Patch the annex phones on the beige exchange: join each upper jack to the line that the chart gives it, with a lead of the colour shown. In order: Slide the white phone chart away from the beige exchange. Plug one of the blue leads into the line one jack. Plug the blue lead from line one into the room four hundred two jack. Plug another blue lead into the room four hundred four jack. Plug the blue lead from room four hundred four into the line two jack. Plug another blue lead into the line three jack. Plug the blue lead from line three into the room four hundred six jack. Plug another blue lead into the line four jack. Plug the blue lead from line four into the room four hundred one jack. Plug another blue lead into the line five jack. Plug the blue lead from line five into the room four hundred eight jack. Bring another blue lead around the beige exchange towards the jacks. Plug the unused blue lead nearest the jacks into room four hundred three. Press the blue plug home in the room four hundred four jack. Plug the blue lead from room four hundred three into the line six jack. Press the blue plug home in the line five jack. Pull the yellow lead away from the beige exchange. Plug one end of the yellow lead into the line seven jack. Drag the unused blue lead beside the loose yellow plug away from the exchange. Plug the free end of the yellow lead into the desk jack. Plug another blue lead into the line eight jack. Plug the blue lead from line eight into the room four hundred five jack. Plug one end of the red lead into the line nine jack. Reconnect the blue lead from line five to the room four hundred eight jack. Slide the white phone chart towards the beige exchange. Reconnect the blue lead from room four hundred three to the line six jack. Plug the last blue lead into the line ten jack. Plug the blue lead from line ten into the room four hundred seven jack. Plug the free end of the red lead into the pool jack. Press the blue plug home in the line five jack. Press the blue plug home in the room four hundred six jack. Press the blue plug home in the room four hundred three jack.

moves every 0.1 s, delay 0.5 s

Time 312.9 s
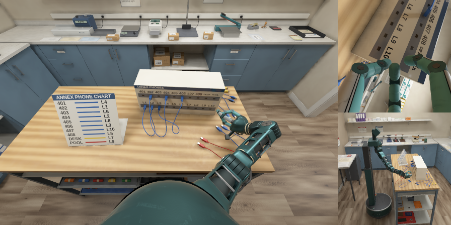C551 R575645369444513582498401515021t500484653i525515652m509495634e555620283 E500550

R508508497501492484500
R507509497501492485500
R507510497500491485500
R507511496500491485500
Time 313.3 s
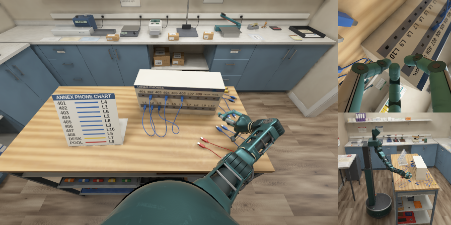C551 R578648368441524577474404510021t500484653i525515652m509495634e556618284 E500550

R506510496500491486500
R504507497500494491500
R502502500500498496500
hold
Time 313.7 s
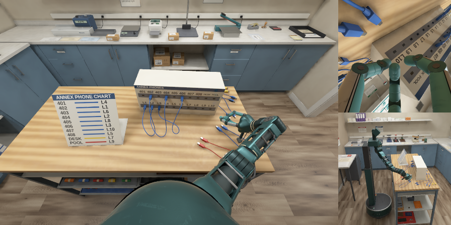C551 R581652367439536570453412504021t500484653i525515652m509495634e557617285 E500550

R499500500
hold
hold
R503504498500496494500
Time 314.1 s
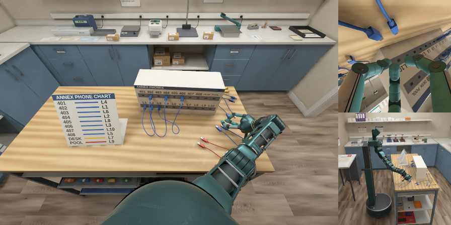C551 R584656365438547563437422497021t500484653i525515652m509495634e557615286 E500550

R506509496499492489500
R507512495499489486500
R506512494499489486500
R506512494499489486500
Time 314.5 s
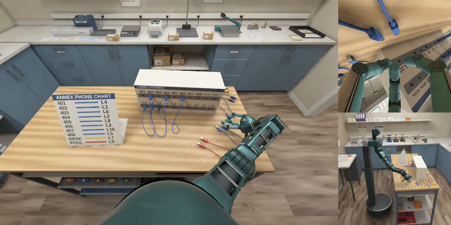C551 R584656365439548563437423497021t500484653i525515652m509495634e557616286 E500550

R507512494498490486500
R506509495498492489500
R504506497499495493500
R502503499
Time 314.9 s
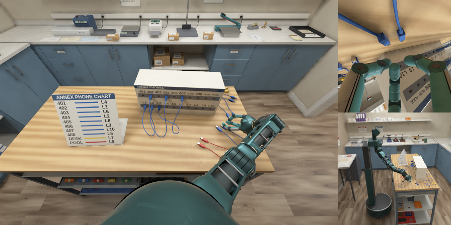C551 R586659364439556557428431491021t500484653i525515652m509495634e557615287 E500550

R501501500500499499500
R500500500
hold
hold
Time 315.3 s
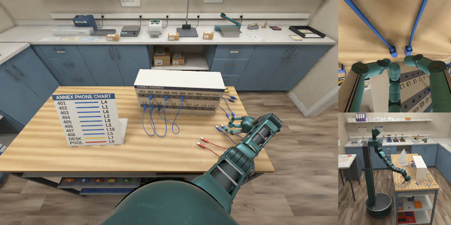C551 R588664361443568547419445481021t500484653i525515652m509495634e556615288 E500550

hold
Rt500508500
hold
hold
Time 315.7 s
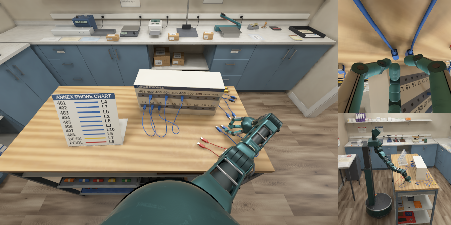C551 R589665361444569545418447479021t500484653i525515652m509495634e556615288 E500550

hold
hold
hold
hold
hold
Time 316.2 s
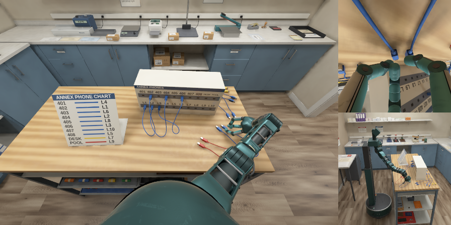C551 R589665361444569546418447479016t500491653i525515652m509495634e556615288 E500550

hold
R500501502
R500502504
R500505505
R500507504
R500508502500501500500
R500508501
R500508500
R500505500
